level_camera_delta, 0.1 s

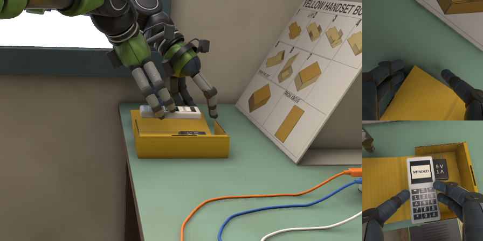R -23 227 984, 50 86 -3, 9 -9 -99, 39, tips 0 -29 145, 12 25 146, -12 30 147. L 52 266 1131, 40 91 15, 59 -12 -80, 60, tips 0 39 146, 12 -38 147, -12 -38 146. Base. Camera 293, 1 25 97, 100 -4 0

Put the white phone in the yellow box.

R500514501500500500486t500512497i500493498m500487498 L500500500500500500499t500500500i500500500m500500501 B500500500
